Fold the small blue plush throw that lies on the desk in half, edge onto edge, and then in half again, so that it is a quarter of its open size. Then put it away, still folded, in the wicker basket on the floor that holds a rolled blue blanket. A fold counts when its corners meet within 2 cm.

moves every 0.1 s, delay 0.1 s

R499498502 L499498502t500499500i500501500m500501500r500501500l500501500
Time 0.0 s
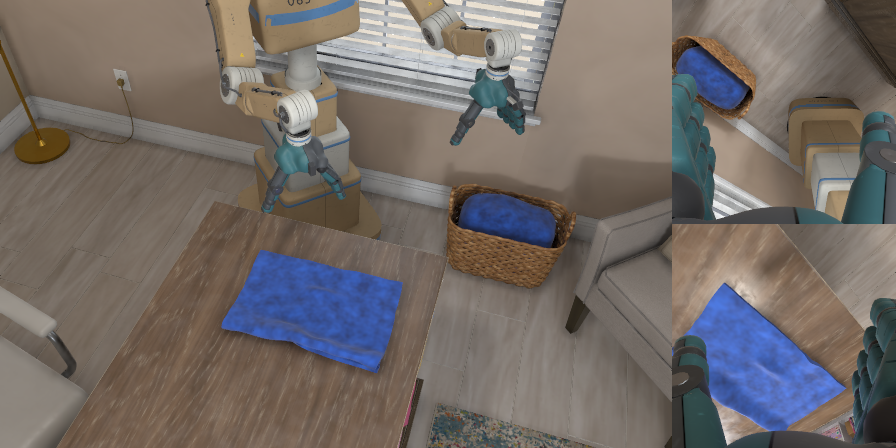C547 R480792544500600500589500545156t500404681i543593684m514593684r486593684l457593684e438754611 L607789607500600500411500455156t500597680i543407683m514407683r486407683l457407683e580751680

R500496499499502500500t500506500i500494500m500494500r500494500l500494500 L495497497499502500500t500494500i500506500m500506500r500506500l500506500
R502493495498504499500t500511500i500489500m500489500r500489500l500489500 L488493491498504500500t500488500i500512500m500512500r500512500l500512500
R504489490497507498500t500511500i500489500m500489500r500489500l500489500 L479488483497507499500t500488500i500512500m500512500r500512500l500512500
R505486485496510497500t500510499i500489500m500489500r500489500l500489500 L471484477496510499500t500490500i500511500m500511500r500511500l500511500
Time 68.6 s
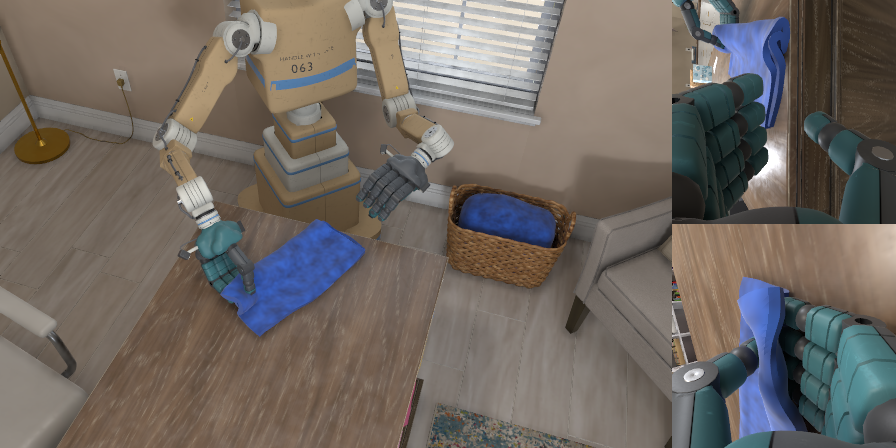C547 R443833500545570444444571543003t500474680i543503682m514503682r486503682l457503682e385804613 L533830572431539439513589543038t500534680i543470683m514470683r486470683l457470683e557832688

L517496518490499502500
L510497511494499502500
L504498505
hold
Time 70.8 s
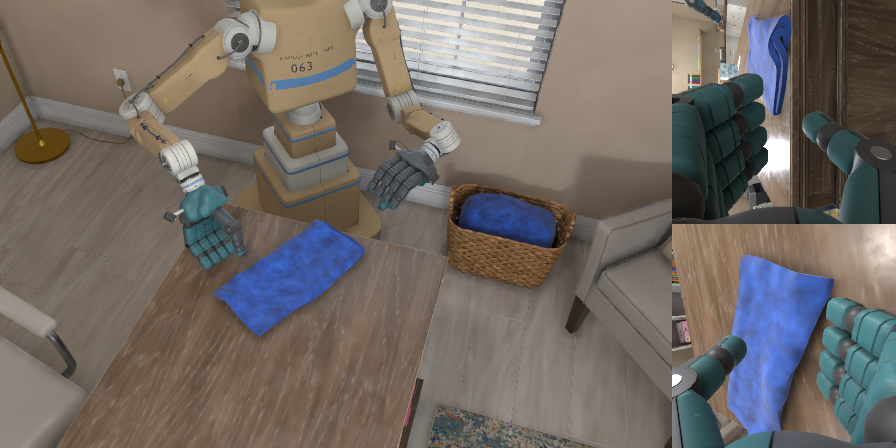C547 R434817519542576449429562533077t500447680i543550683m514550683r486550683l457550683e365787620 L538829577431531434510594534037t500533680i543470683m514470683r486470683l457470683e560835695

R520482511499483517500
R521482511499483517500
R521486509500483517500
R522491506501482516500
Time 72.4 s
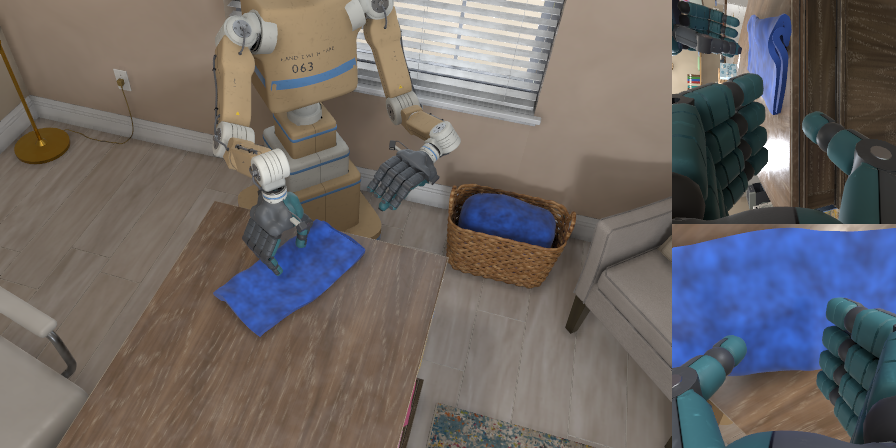C547 R471821520504600491425497434077t500447680i543550683m514550683r486550683l457550683e435787594 L538829577431531434510594534037t500533680i543470683m514470683r486470683l457470683e559836696

R507501501500494503500
hold
hold
hold
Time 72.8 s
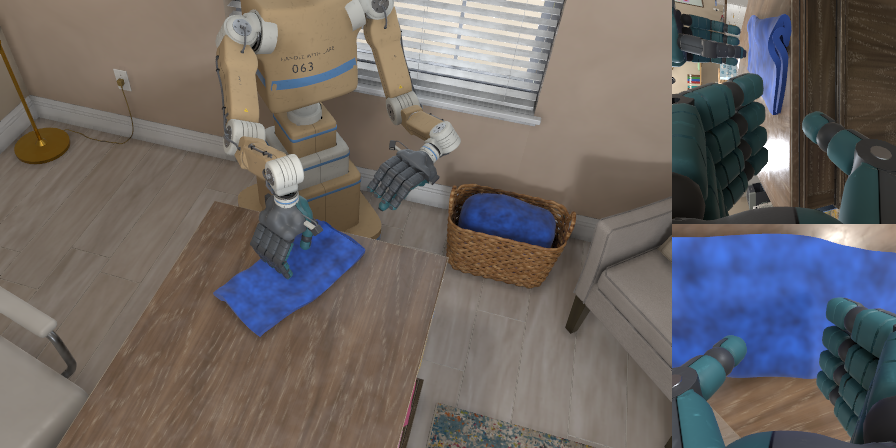C547 R473823519501600492430495428077t500447680i543550683m514550683r486550683l457550683e438786594 L538829577431531434510594534037t500533680i543470683m514470683r486470683l457470683e559836696

R501509502502500501500
R501518502503499502500
R501519503503499502500
R500514503502499501500
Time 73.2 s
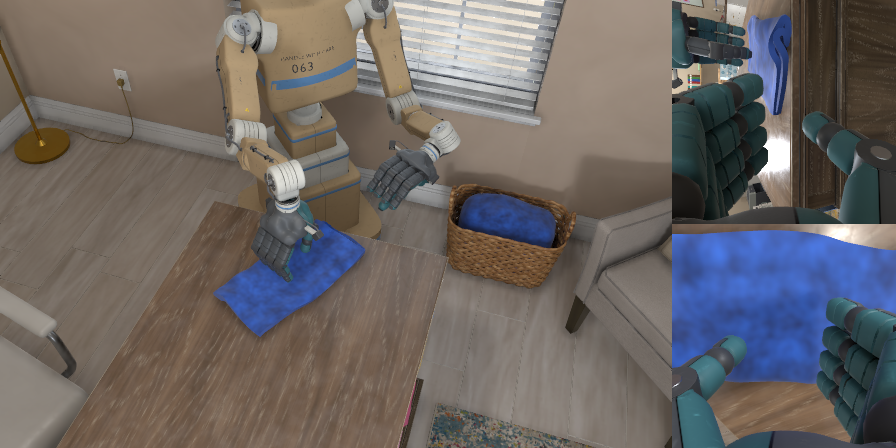C547 R473828519499600496431496428077t500447680i543550683m514550683r486550683l457550683e440786595 L538829577431531434510594534037t500533680i543470683m514470683r486470683l457470683e559836695

R500512503
R500512503501500500500
R500511502
R500510502
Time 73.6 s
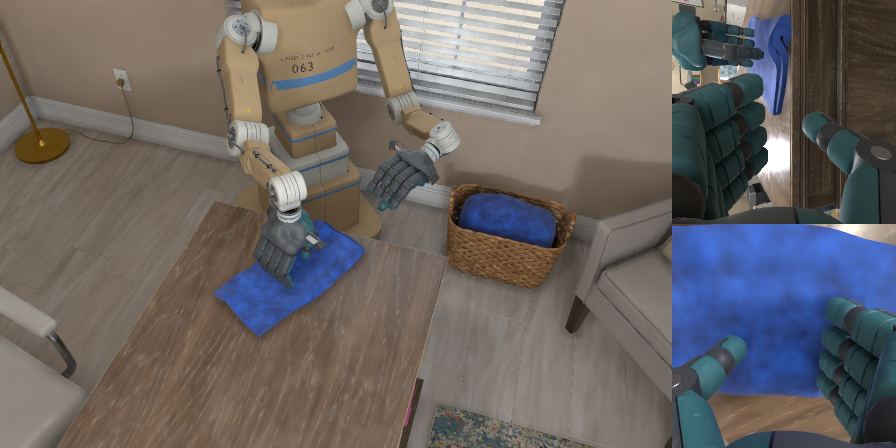C547 R473835520499600498431498427077t500447680i543550683m514550683r486550683l457550683e441787595 L538829577431531434510594534037t500533680i543470683m514470683r486470683l457470683e559836695

hold
R500504503
hold
R500503502500500500500
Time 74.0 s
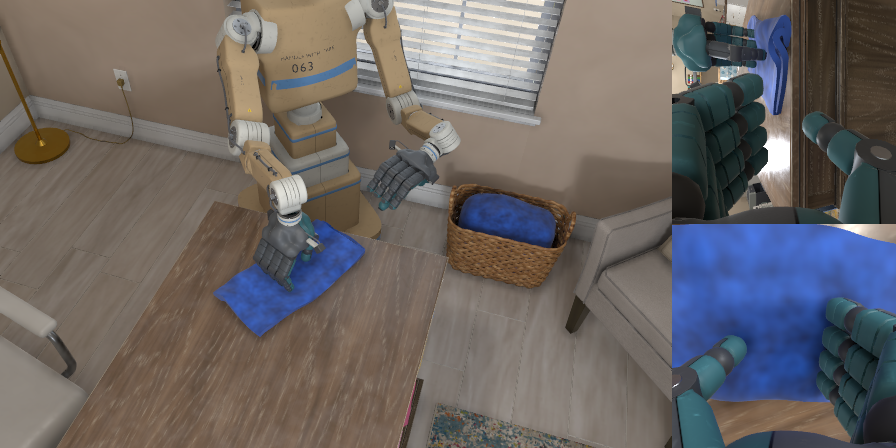C547 R473836520498600498432498427077t500447680i543550683m514550683r486550683l457550683e441787595 L538829577431531434510594534037t500533680i543470683m514470683r486470683l457470683e559835695

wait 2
Rt500503500i500497500m500497500r500497500l500497500
Rt500505500i500495500m500495500r500495500l500495500
hold
Rt500505500i500495500m500495500r500495500l500495500
Rt500505500i500495500m500495500r500495500l500495500
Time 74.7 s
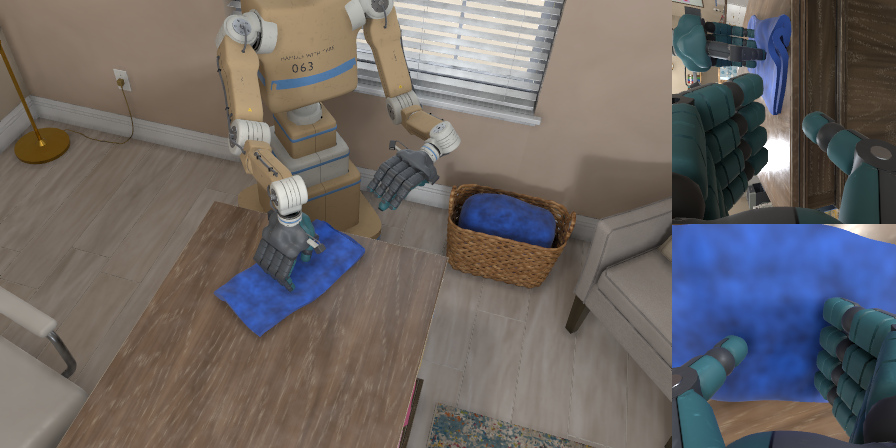C547 R473836519498600498432497427070t500449680i543545683m514545683r486545683l457545683e442787595 L538829577431531434510594534037t500533680i543470683m514470683r486470683l457470683e559835695

Rt500505500i500495500m500495500r500495500l500495500
Rt500505500i500495500m500495500r500495500l500495500
Rt500505500i500495500m500495500r500495500l500495500
Rt500505500i500495500m500495500r500495500l500495500
Rt500505500i500495500m500495500r500495500l500495500
Rt500505500i500495500m500495500r500495500l500495500
Rt500505500i500495500m500495500r500495500l500495500
Rt500505500i500495500m500495500r500495500l500495500
Rt500505500i500495500m500495500r500495500l500495500
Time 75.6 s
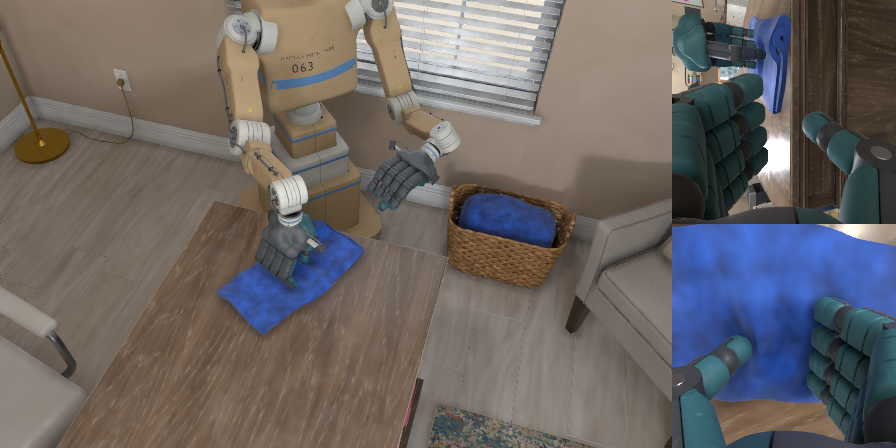C547 R473836519498600498432497427058t500453680i543538684m514538684r486538684l457538684e442787595 L538829577431531434510594534037t500533680i543470683m514470683r486470683l457470683e559835695

Rt500505500i500495500m500495500r500495500l500495500
Rt500505500i500495500m500495500r500495500l500495500
Rt500505500i500495500m500495500r500495500l500495500
Rt500505500i500495500m500495500r500495500l500495500
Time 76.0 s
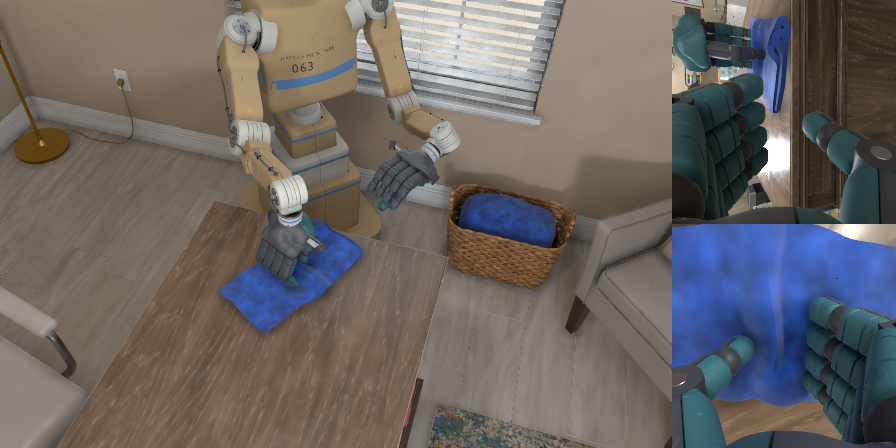C547 R473836519498600498432497427051t500456680i543533684m514533684r486533684l457533684e442787595 L538829577431531434510594534037t500533680i543470683m514470683r486470683l457470683e559835695

Rt500505500i500495500m500495500r500495500l500495500
Rt500505500i500495500m500495500r500495500l500495500
Rt500505500i500495500m500495500r500495500l500495500
Rt500505500i500495500m500495500r500495500l500495500
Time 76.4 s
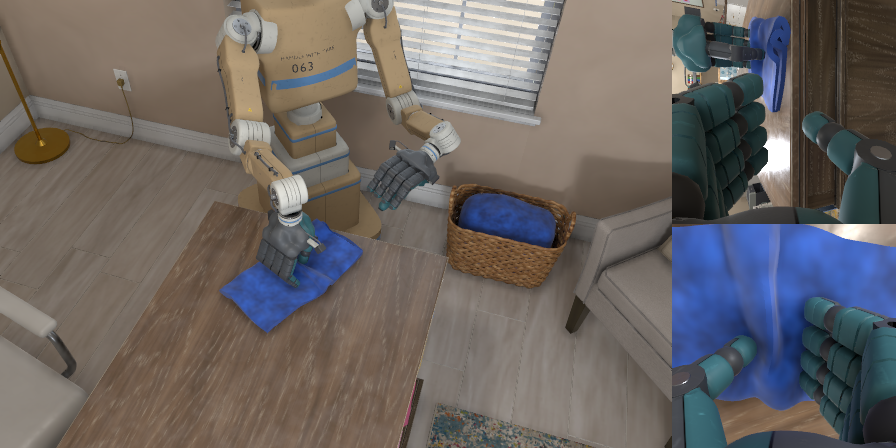C547 R473836519498600498432497427044t500459680i543528684m514528684r486528684l457528684e442787595 L538829577431531434510594534037t500533680i543470683m514470683r486470683l457470683e559835695

Rt500505500i500495500m500495500r500495500l500495500
Rt500505500i500495500m500495500r500495500l500495500
Rt500505500i500495500m500495500r500495500l500495500
Rt500505500i500495500m500495500r500495500l500495500
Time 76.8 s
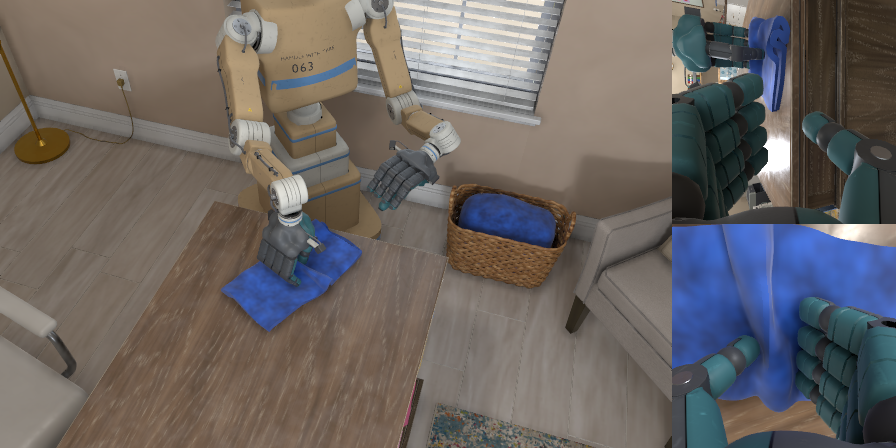C547 R473836519498600498432497427036t500462681i543524684m514524684r486524684l457524684e442787595 L538829577431531434510594534037t500533680i543470683m514470683r486470683l457470683e559835695

Rt500505500i500495500m500495500r500495500l500495500
Rt500505500i500494500m500494500r500494500l500494500
Rt500505500i500494500m500494500r500494500l500494500
Rt500505500i500494500m500494500r500494500l500494500
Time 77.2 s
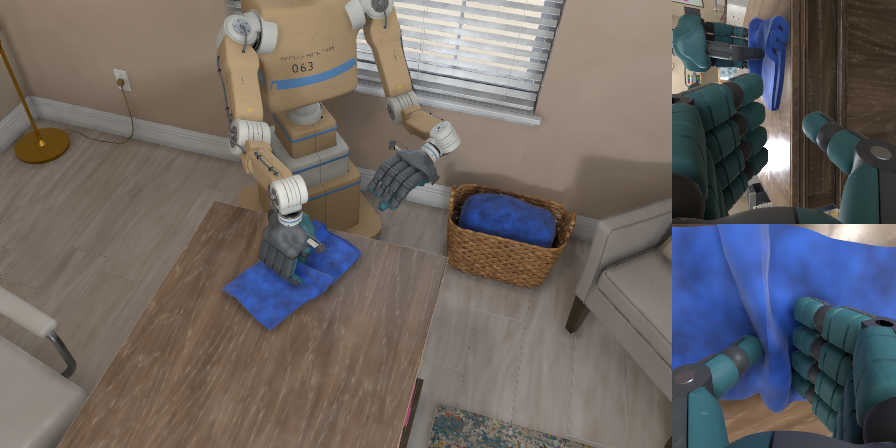C547 R473836519498600498432497427027t500465681i543518684m514518684r486518684l457518684e442787595 L538829577431531434510594534037t500533680i543470683m514470683r486470683l457470683e559835695

Rt500505500i500494500m500494500r500494500l500494500
Rt500506500i500494500m500494500r500494500l500499500
Ri500494500m500494500r500494500
Rt500506500i500494500m500494500r500494500
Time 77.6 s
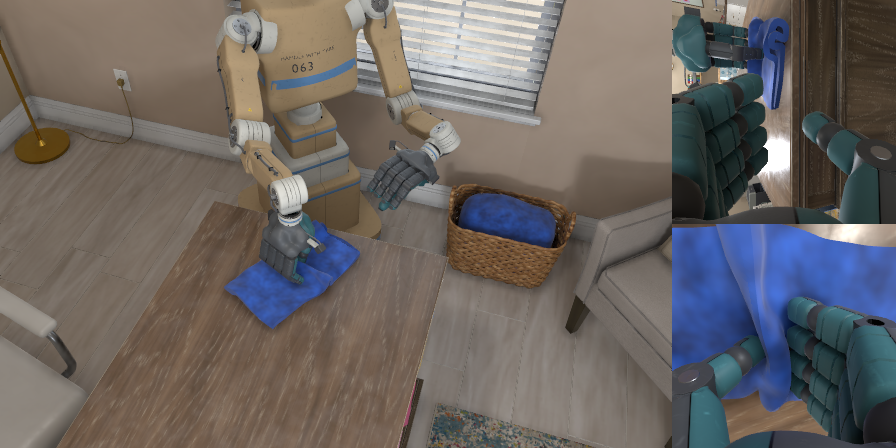C547 R473836519498600498432497427018t500469681i543513684m514513684r486513684l457513684e442787595 L538829577431531434510594534037t500533680i543470683m514470683r486470683l457470683e559835695

Rt500506500i500494500m500494500r500494500
Rt500503499i500494499m500494499r500494499
Rt500501499i500493499m500493499r500493499
hold
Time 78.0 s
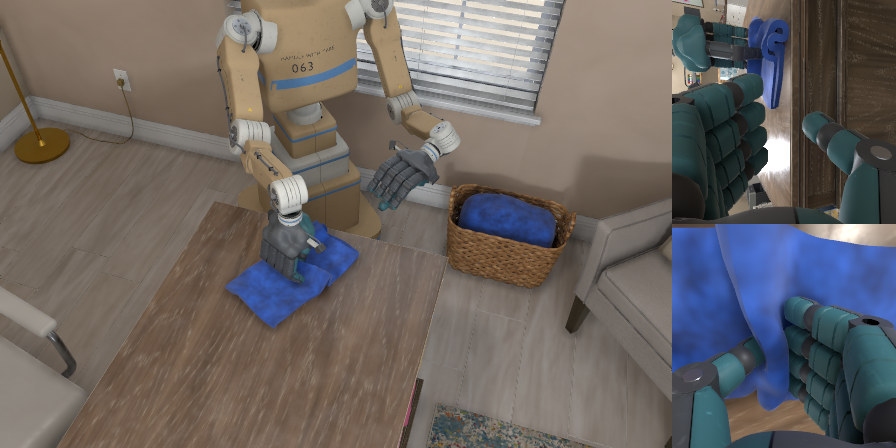C547 R473836519498600498432497427013t500470681i543510684m514510684r486510684l457510684e442786595 L538829577431531434510594534037t500533680i543470683m514470683r486470683l457470683e559835695

hold
R500505504i500499499m500499499r500499499l500499499
Rt500511497i500496498m500496498r500496498l500496498
Rt500520493i500492496m500492496r500492496l500492496
Rt500526490i500489496m500489496r500489496l500489496
Rt500523491
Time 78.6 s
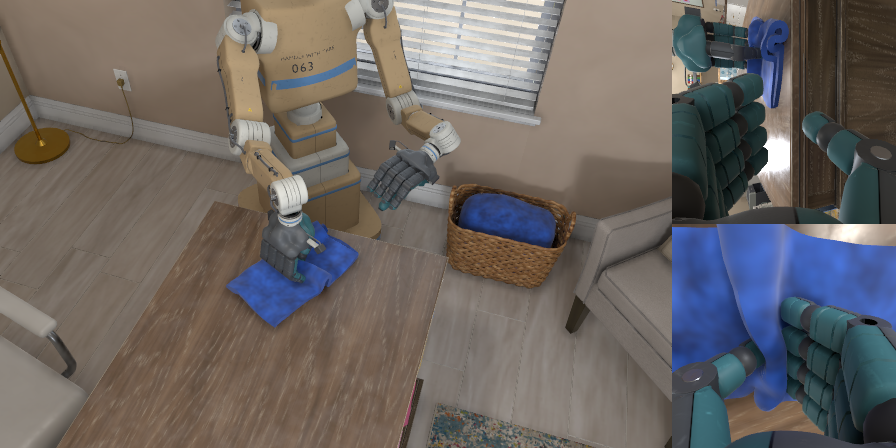C547 R473836519498600498432497427006t500475679i543507682m514507682r486507682l457507682e442787595 L538829577431531434510594534037t500533680i543470683m514470683r486470683l457470683e559835695

hold
hold
R501493502498501498500
R502481499495502497500
R503470496491503496500
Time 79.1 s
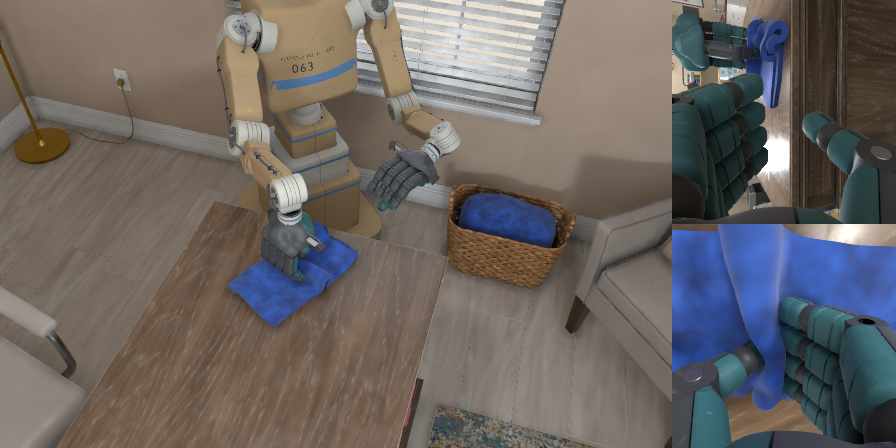C547 R474833518500600495431496428005t500475679i543506683m514506683r486506683l457506683e440788595 L538829577431531435510594534037t500533680i543470683m514470683r486470683l457470683e559836695

R505462495490504495500
R507461494489506492500m500491496r500491496
R509462493489508491500i500491496l500491496
R510466493489510490500
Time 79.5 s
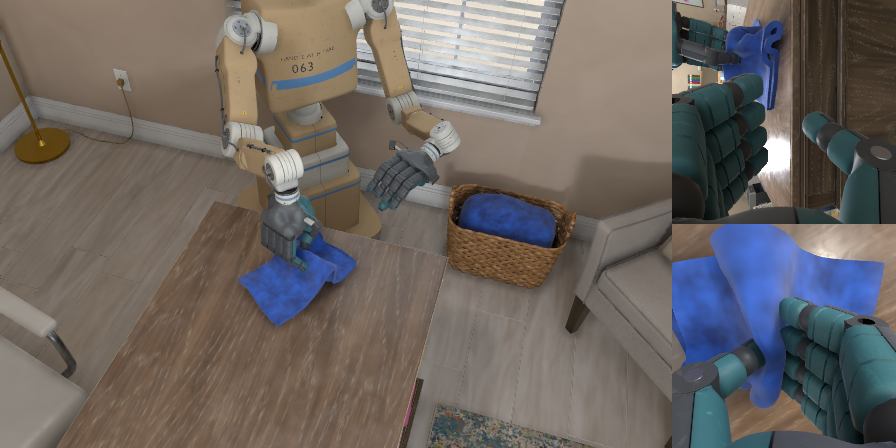C547 R477817515508597478424492435005t500475679i543506683m514506683r486506683l457506683e436789595 L538829577431531435510594534037t500533680i543470683m514470683r486470683l457470683e559836695

R512468493489510489500
R512472494490510488500
R513475495492510487500
R515481497495511486500
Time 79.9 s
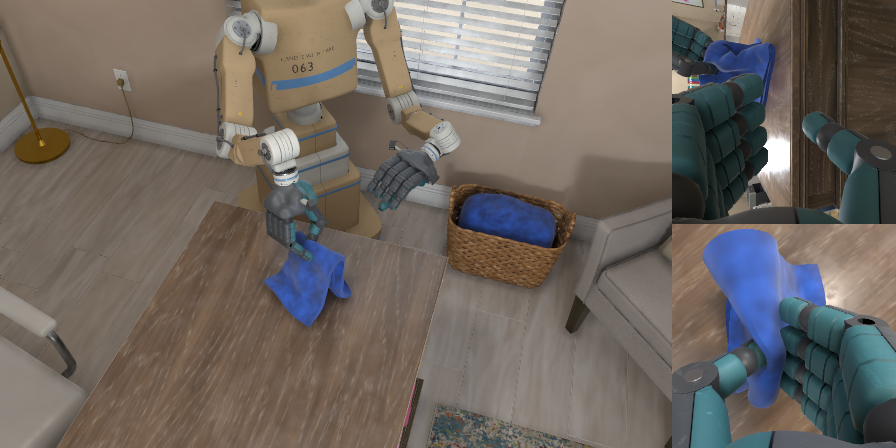C547 R482805511520590462414497449005t500475679i543506683m514506683r486506683l457506683e432790595 L538829577431531435510594534037t500533680i543470683m514470683r486470683l457470683e559835695

R516486499497510485500
R516489499499510485500
R517490500499509484500
R518490500499509484500
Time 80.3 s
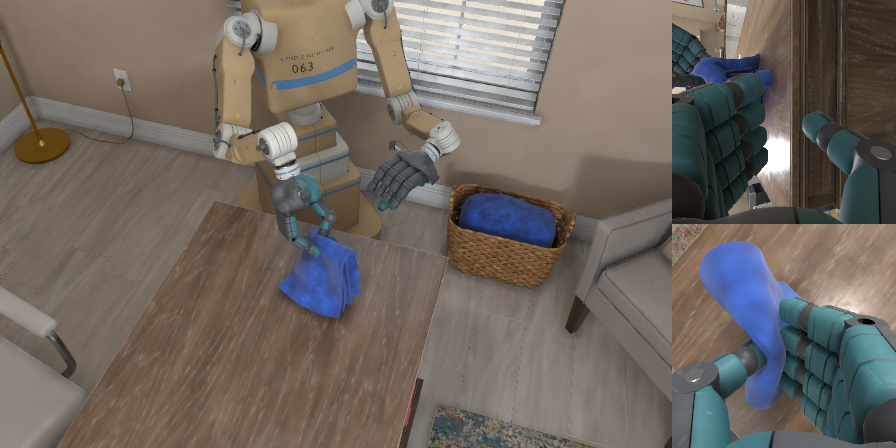C547 R490800510533583455409516462004t500476679i543506683m514506683r486506683l457506683e430792596 L538829577431531434510594534037t500533680i543470683m514470683r486470683l457470683e559835695

R517491500499510484500
R517490501500509484500
R517491501500509484500
R518493502502509484500
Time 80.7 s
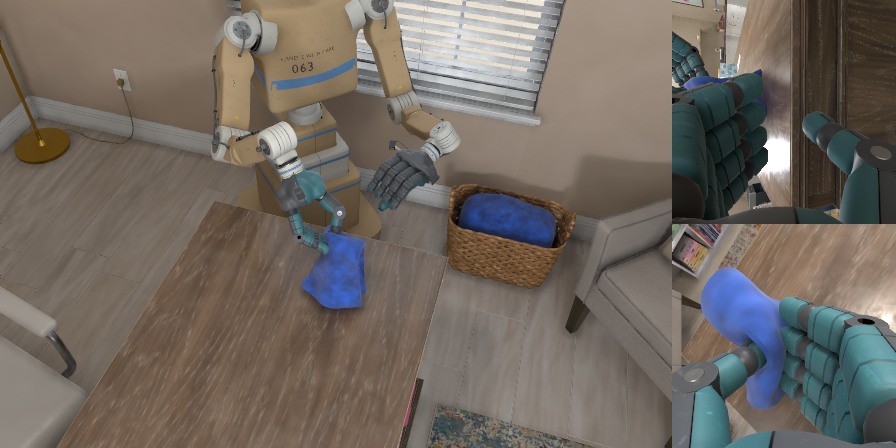C547 R497797509545574449411537476004t500476679i543506683m514506683r486506683l457506683e429795597 L538829577431531434510594534037t500533680i543470683m514470683r486470683l457470683e559835695

R518495503504507484500
R518497504506506484500
R518499505508505484500
R518500506509504484500
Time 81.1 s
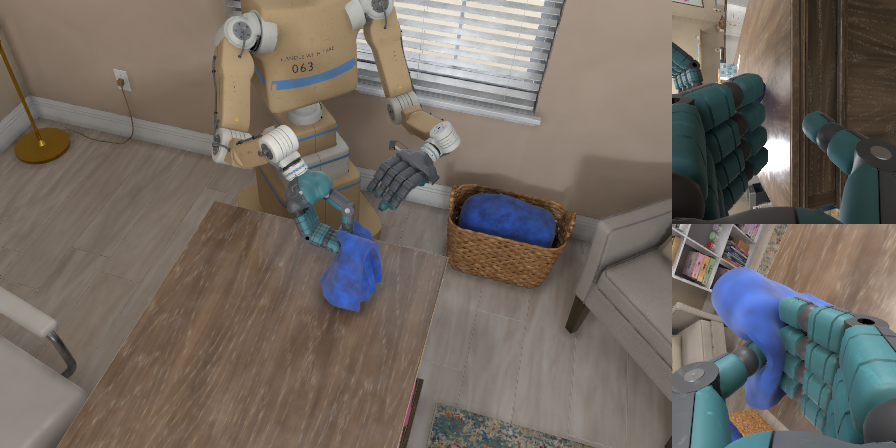C547 R506796510556566451420559489004t500476679i543506683m514506683r486506683l457506683e429798598 L538829577431531434510594534037t500533680i543470683m514470683r486470683l457470683e559836695

R518500507509504484500
R518500507508504484500
R518500506508504485500
R517500506509504485500t500520492
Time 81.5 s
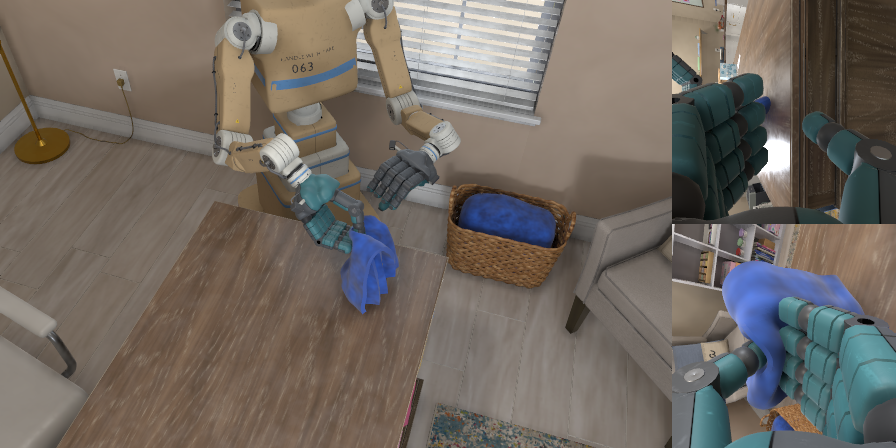C547 R514797512568558455436577502003t500476678i543506683m514506683r486506683l457506683e429801600 L538829577431531434510594534037t500533680i543470683m514470683r486470683l457470683e559836695

R517500506509504485500
R516500506508504486500
R515500506507504488500t500520492
R512500505506503490500
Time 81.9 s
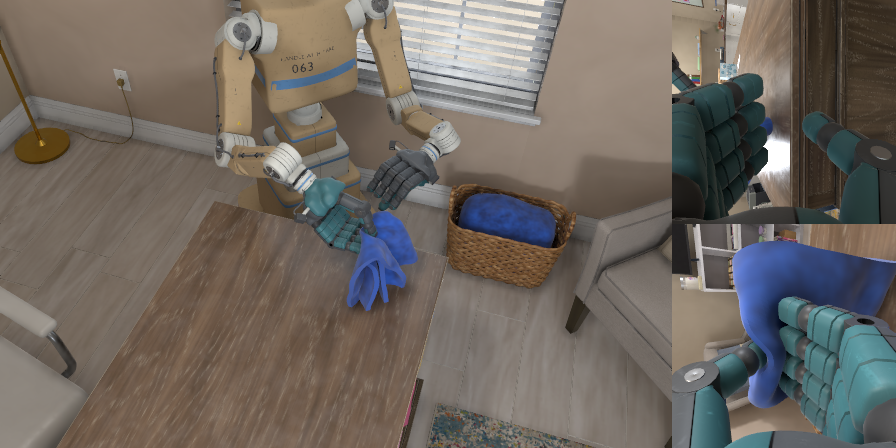C547 R521798513576549457454587516003t500477678i543505683m514506683r486506683l457505683e430805602 L538829577431531434510594534037t500533680i543470683m514470683r486470683l457470683e559836695

R509499504504502491500
R505498503502501495500i500491496
Rm500491496r500491496
hold
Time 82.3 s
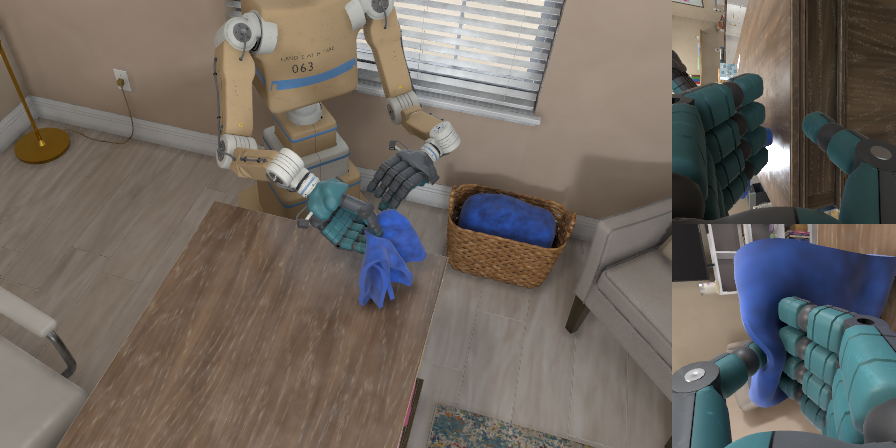C547 R524798514579544458461590521003t500477678i543505683m514505683r486505683l457505683e430806603 L538829577431531434510594534037t500533680i543470683m514470683r486470683l457470683e559836695

hold
hold
R500498502500500499500
hold
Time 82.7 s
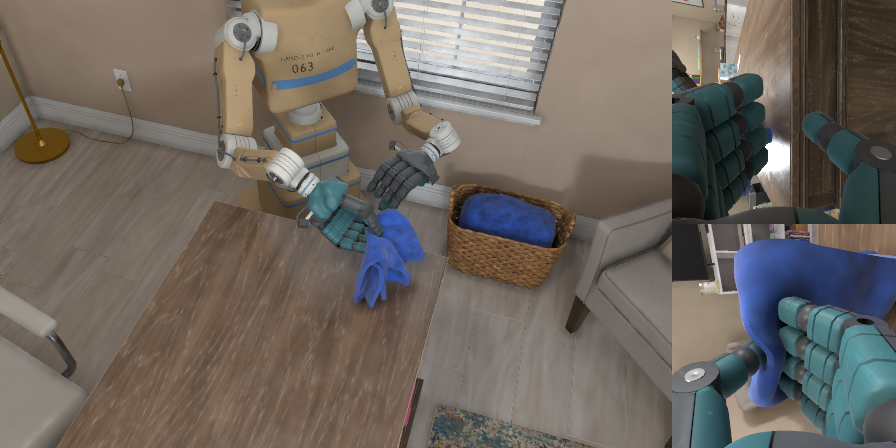C547 R524798514579544458461590521003t500477678i543505683m514505683r486505683l457505683e430806603 L538829577431531434510594534037t500533680i543470683m514470683r486470683l457470683e559836695

hold
hold
hold
hold
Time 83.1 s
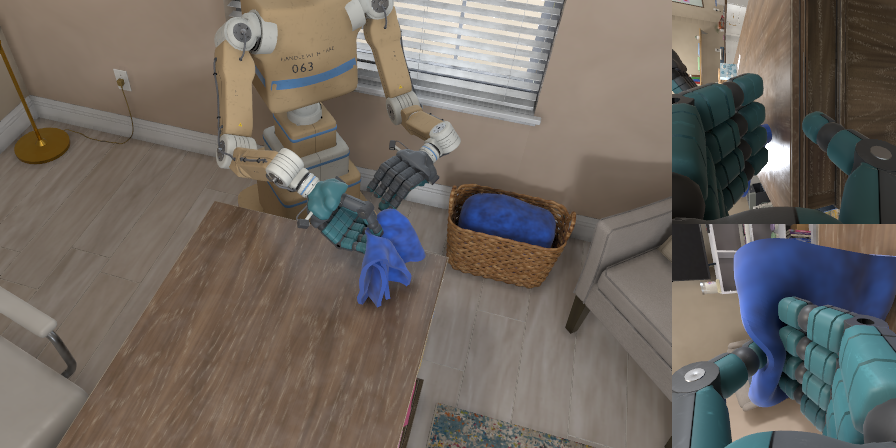C547 R524798514579544458462590521003t500477678i543505683m514505683r486505683l457505683e430806603 L538829577431531434510594534037t500533680i543470683m514470683r486470683l457470683e559836695

hold
hold
hold
hold
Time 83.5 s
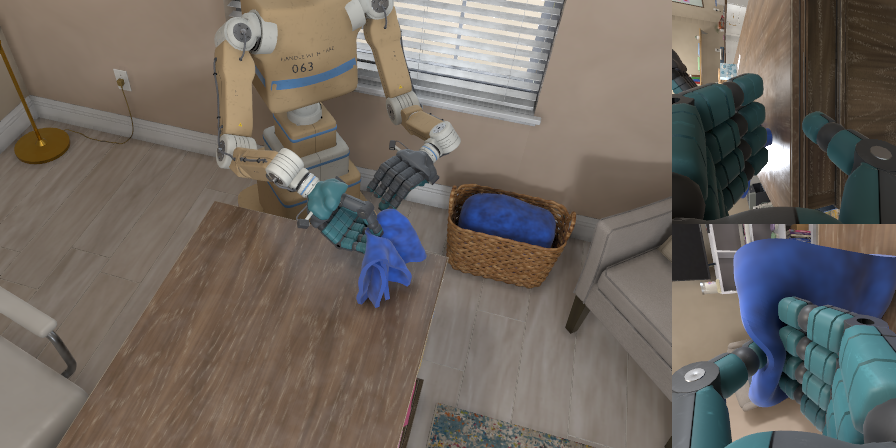C547 R524798514579544458462590521003t500477678i543505683m514505683r486505683l457505683e430806603 L538829577431531434510594534037t500533680i543470683m514470683r486470683l457470683e559836695

hold
hold
hold
hold
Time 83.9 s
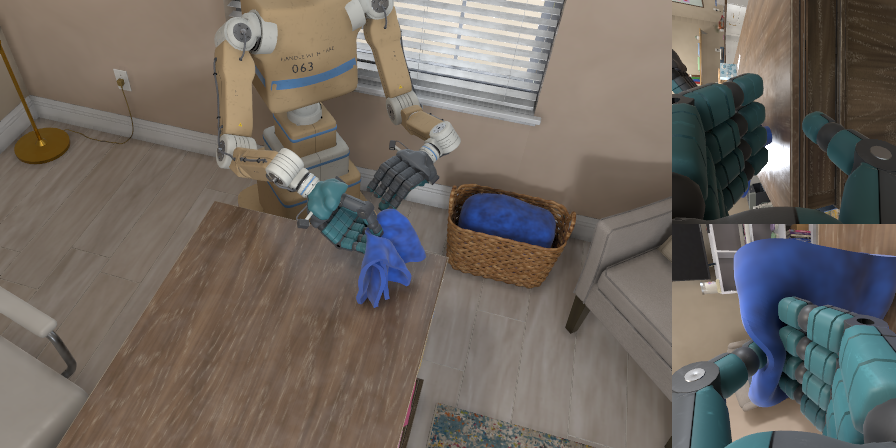C547 R524798514579544458462590521003t500477678i543505683m514505683r486505683l457505683e430806603 L538829577431531434510594534037t500533680i543470683m514470683r486470683l457470683e559836695

hold
hold
hold
hold
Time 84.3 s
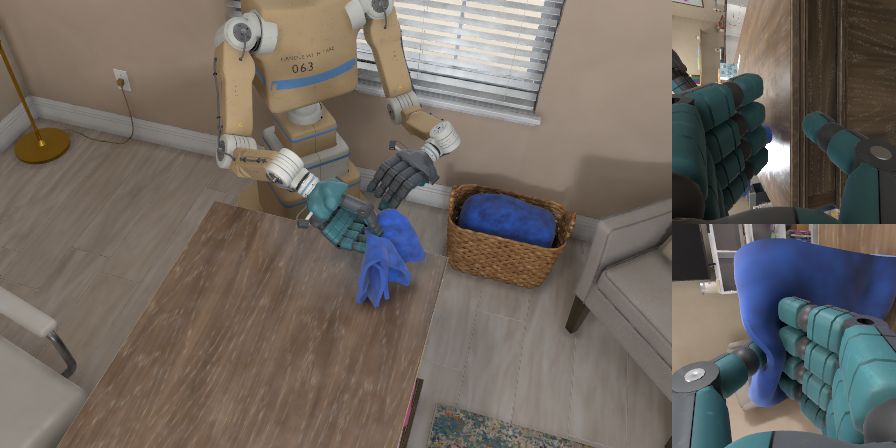C547 R524798514579544458462590521003t500477678i543505683m514505683r486505683l457505683e430806603 L538829577431531434510594534037t500533680i543470683m514470683r486470683l457470683e559836695

hold
hold
hold
hold
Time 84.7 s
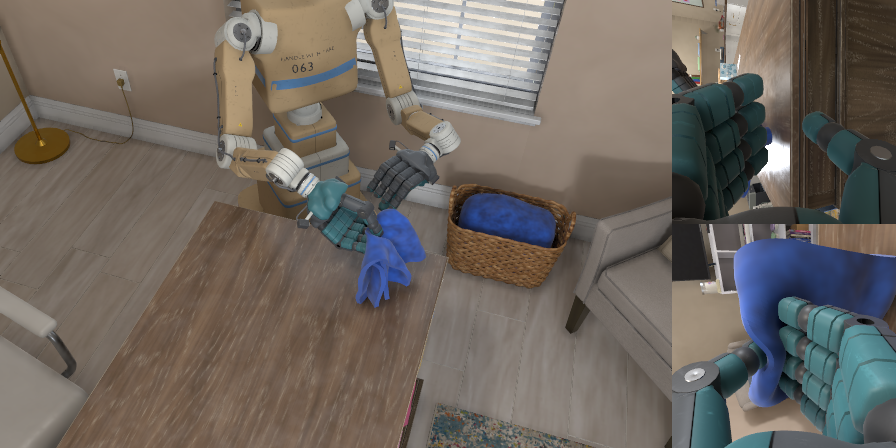C547 R524798514579544458462590521003t500477678i543505683m514505683r486505683l457505683e430806603 L538829577431531434510594534037t500533680i543470683m514470683r486470683l457470683e559836695

hold
hold
hold
hold
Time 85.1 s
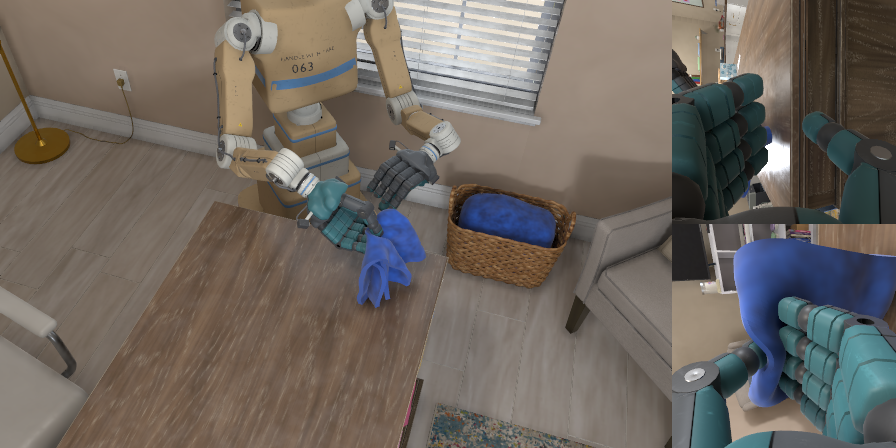C547 R524798514579544458462590521003t500477678i543505683m514505683r486505683l457505683e430806603 L538829577431531434510594534037t500533680i543470683m514470683r486470683l457470683e559836695

hold
hold
R499497502502501505500
R498497503503502510500
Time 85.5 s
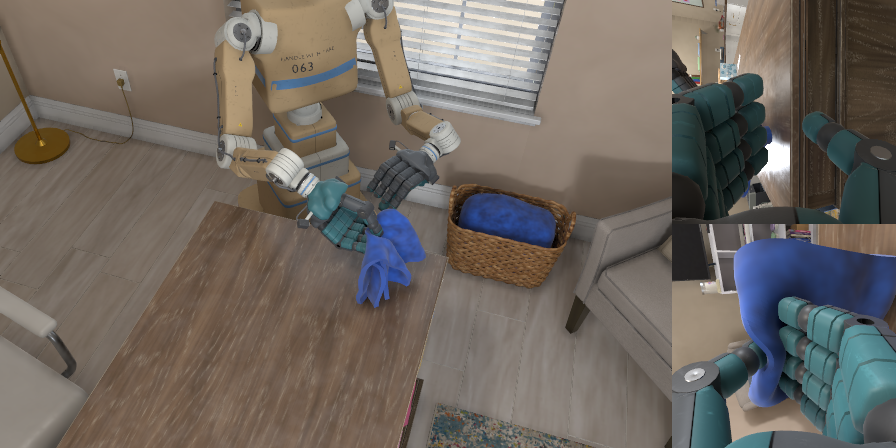C547 R523798514578547458459588522003t500477678i543505683m514505683r486505683l457505683e431805603 L538829577431531434510594534037t500533680i543470683m514470683r486470683l457470683e559836695

R499495504504502513500
R498496504505502515500
R498495504505502515500
R498496505505502515500
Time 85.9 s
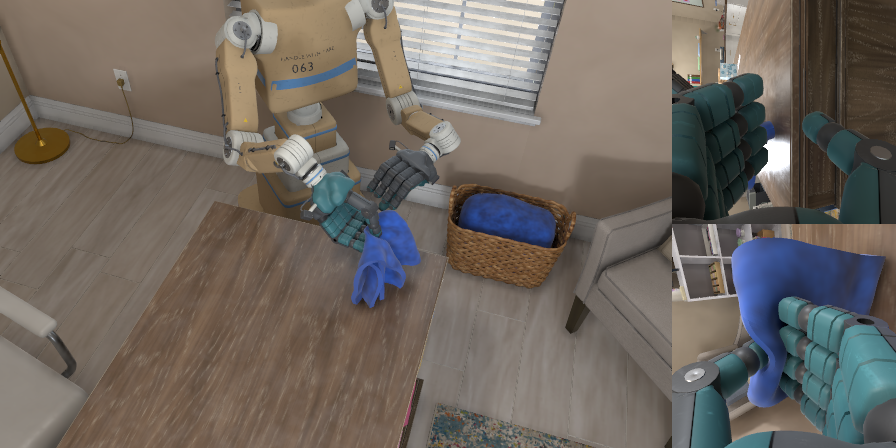C547 R522798515565564460442577529002t500477678i543506683m514506683r486506683l457506683e438798599 L538829577431531434510594534037t500533680i543470683m514470683r486470683l457470683e559836695

R498496505505502516500l500491496
R497496504505502516500
R498496504505502516500
R498496504504502516500
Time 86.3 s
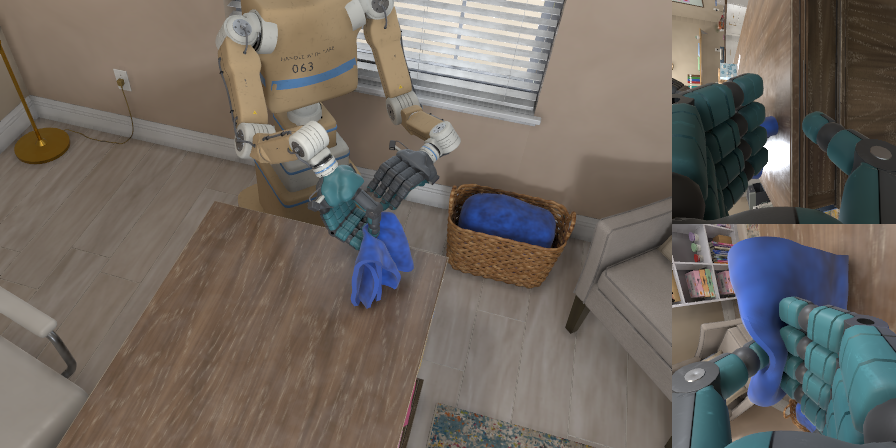C547 R521798516547580464427559536002t500478678i543506683m514506683r486506683l457506683e448788597 L538829577431531434510594534037t500533680i543470683m514470683r486470683l457470683e559836695

R498496504504502516500
R498497505505502515500
R498496505504502513500
R498496504503502510500
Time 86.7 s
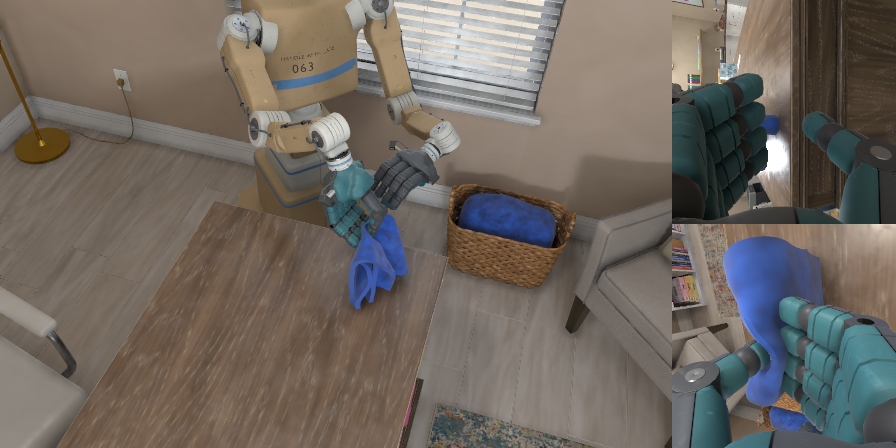C547 R520797517528591469418539541002t500479677i543506683m514506683r486506683l457506683e459776597 L538829577431531434510594534037t500533680i543470683m514470683r486470683l457470683e559836696

R498497503501501506500
hold
hold
hold
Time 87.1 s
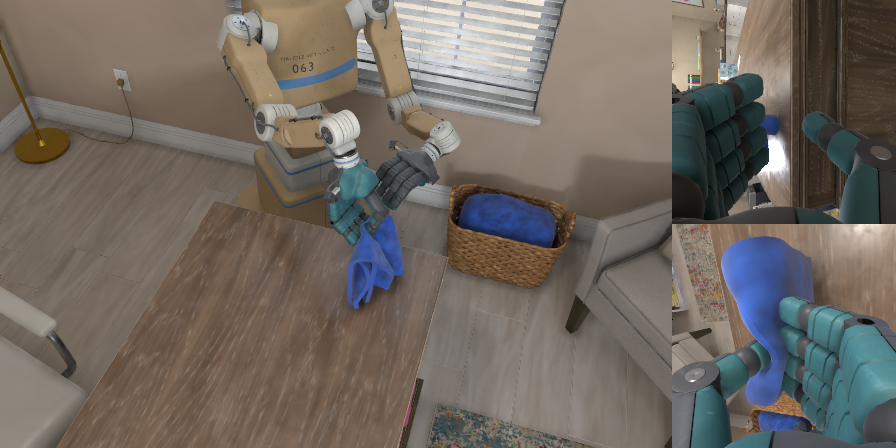C547 R519797518523593470416534542002t500479677i543506683m514506683r486506683l457506683e461774597 L538829577431531434510594534037t500533680i543470683m514470683r486470683l457470683e559836696

hold
hold
R499499501
hold
hold
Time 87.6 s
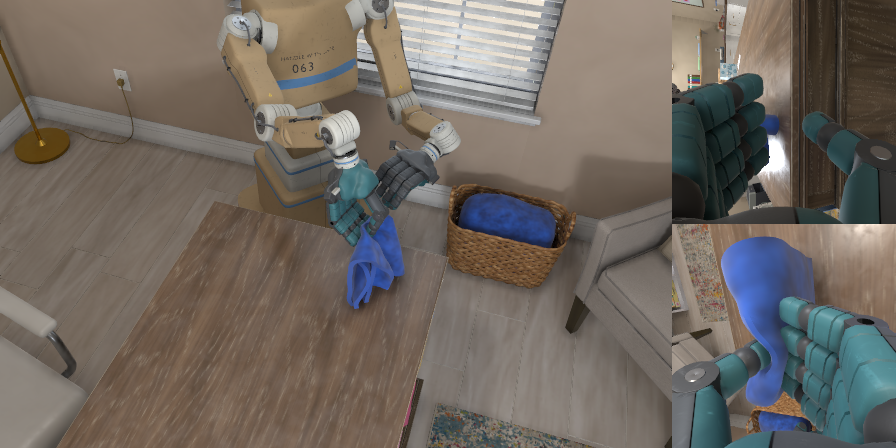C547 R519797517523593470416534542002t500479677i543506683m514506683r486506683l457506683e461774597 L538829577431531434510594534037t500533680i543470683m514470683r486470683l457470683e559836696

hold
hold
hold
hold
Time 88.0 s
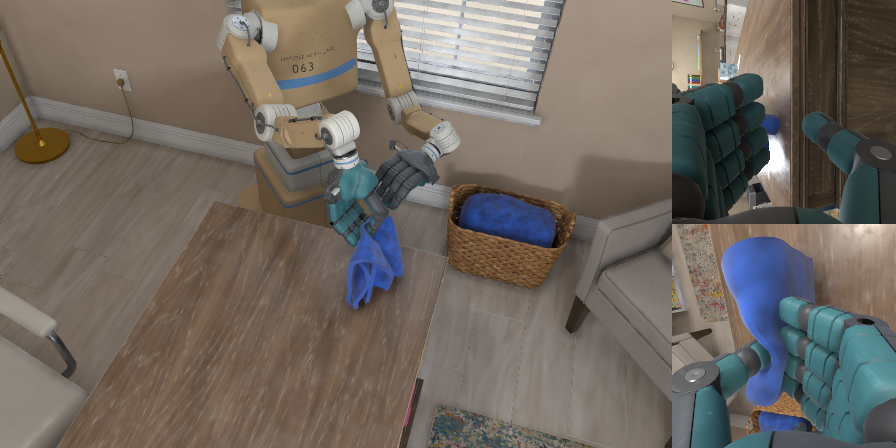C547 R519797517523593470416534542002t500479677i543506683m514506683r486506683l457506683e461774597 L538829577431531434510594534037t500533680i543470683m514470683r486470683l457470683e559836696

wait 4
R499497503498491503500 L500497499502499503500t500506500i500494500m500494500r500494500l500494500
R499497504496481506500 L501496496505497508500t500512500i500488500m500488500r500488500l500488500
R499497504495473508500 L502494493508496512500t500517500i500484500m500484500r500484500l500484500
R498497505494467510500 L502493492509495513500t500518500i500483500m500483500r500483500l500483500
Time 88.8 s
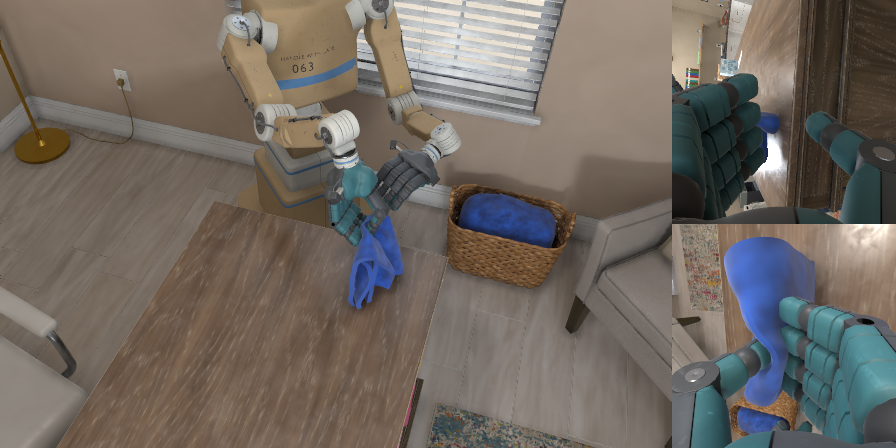C547 R519797518523593471406529518001t500479677i543506683m514506683r486506683l457506683e461773597 L538828575430528434499591541055t500541680i543460683m514460683r486460683l457460683e560835694

R498496505493464510500 L502493491510495514500
R499496505493463510500 L502493491510495515500
R499496505493464510500 L502493492510494515500
R499496505493464509500 L502493492510494514500
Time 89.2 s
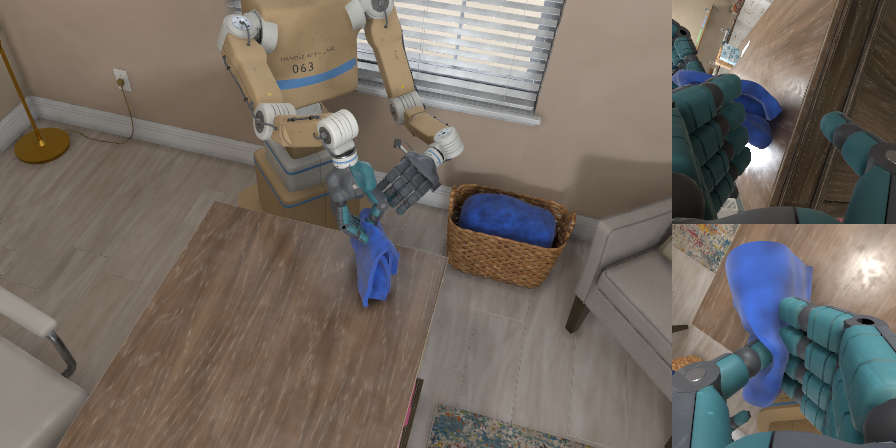C547 R519796519523594474408513463001t500479677i543506683m514506683r486506683l457506683e461772596 L539826571430524433476581554078t500553680i543449683m514449683r486449683l457449683e561833691

R498496505493463509500 L502493492509494514500
R498496505493463508500 L502493491509494515500
R498497505493464508500 L502493491510494515500
R498497505493463508500 L501492492510495514500
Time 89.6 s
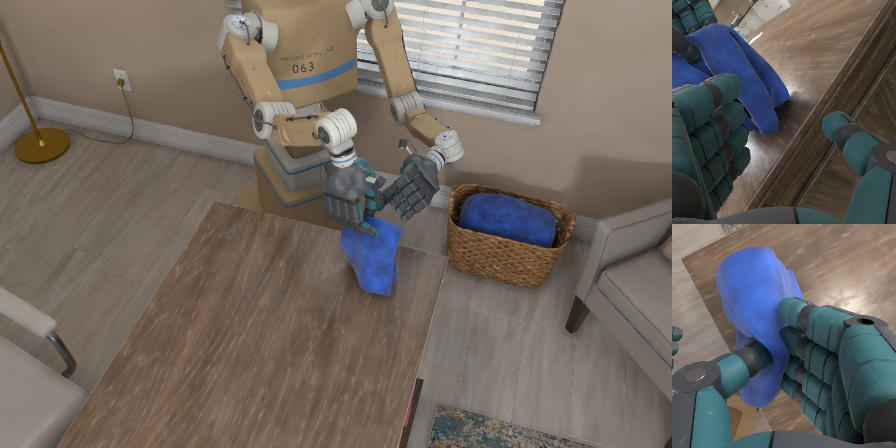C547 R518796521524594478441496419000t500479677i543506683m514506683r486506683l457505683e460771596 L540823566431519430454563562079t500554680i543449683m514449683r486449683l457449683e561831689

R499496506493463508500 L501493492509495514500
R498496506493463507500 L502493492509494515500
R498497505492463507500l500491496 L502492492510494515500
R498497505492463507500 L501493492510495514500
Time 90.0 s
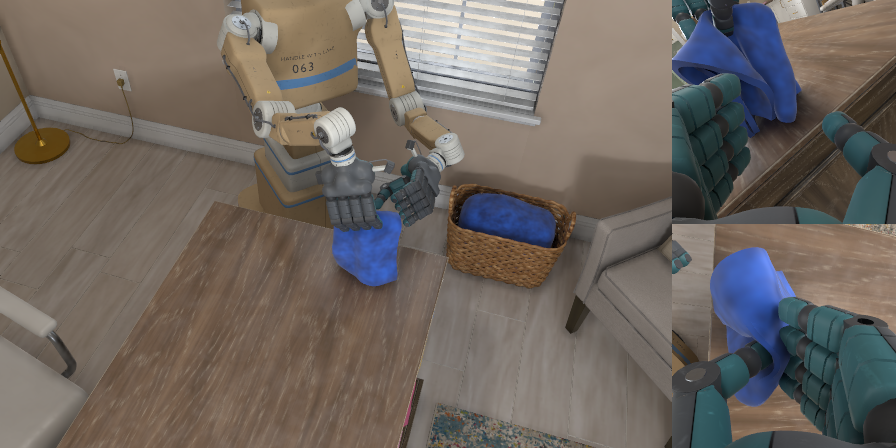C547 R518795522525595481495482402000t500480677i543505683m514505683r486505683l457505683e460770596 L541821562433515427437541566079t500554680i543449683m514449683r486449683l457449683e561830687

R499497505493463506500 L501493491509495514500
R499496505493463506500 L502493491509494515500
R499496505492464506500 L502493492510494514500
R499496506492465505500 L502492493509495513500
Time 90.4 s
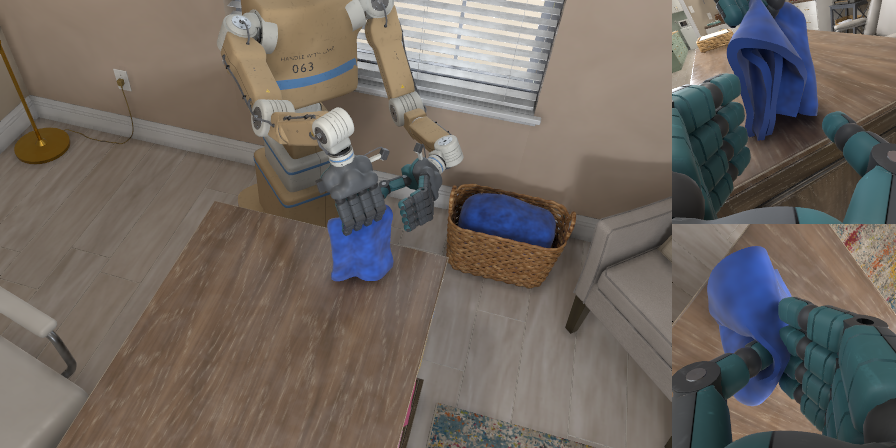C547 R518794523526595484549473417000t500480677i543505683m514505683r486505683l457505683e459769595 L542818557436512424426515565079t500554680i543449683m514449683r486449683l457449683e560829685

R499497505494471504500 L501493494507496511500
R499498504496479504500 L501495496505496508500
R499497503498489502500 L500497499503498504500
hold
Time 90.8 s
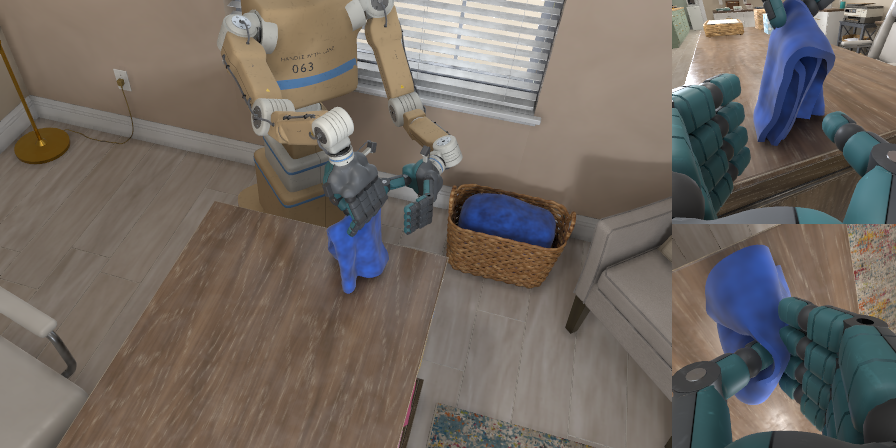C547 R518794524526596487575471440000t500480677i543505683m514505683r486505683l457505683e460767595 L542817555438511422422500562079t500554680i543449683m514449683r486449683l457449683e560828684

hold
hold
hold
hold
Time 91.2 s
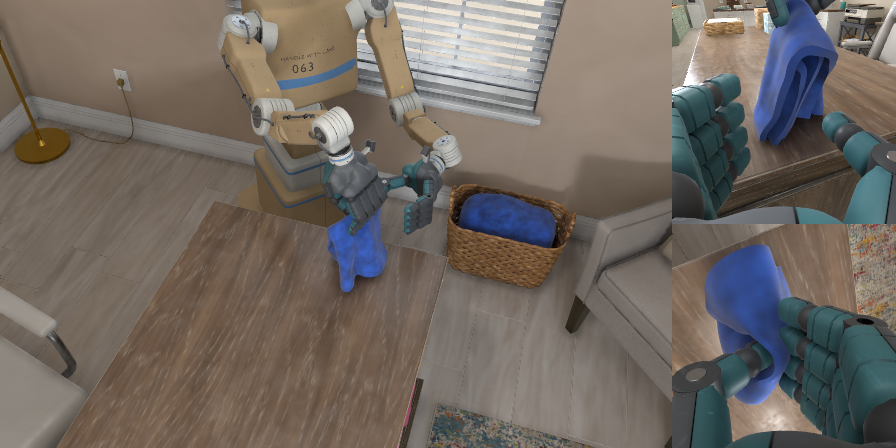C547 R518794524526596487574471440000t500480677i543505683m514505683r486505683l457505683e459767595 L542817555438511422422500562079t500554680i543449683m514449683r486449683l457449683e560828684

hold
R499498503499499500500
hold
hold
